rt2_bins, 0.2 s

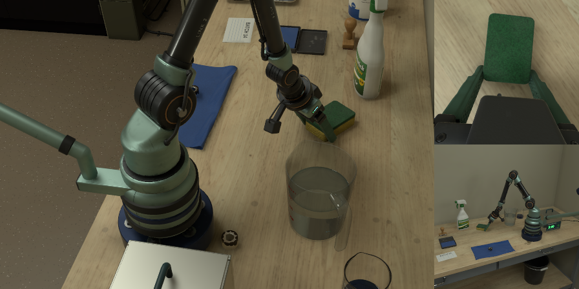R 309 -252 17, 37 -30 -88, -63 -78 0, 66. Camera -598 -287 825, 70 21 -69, 22 -97 -7

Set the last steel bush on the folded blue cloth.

0 129 128 128 128 128 128 45
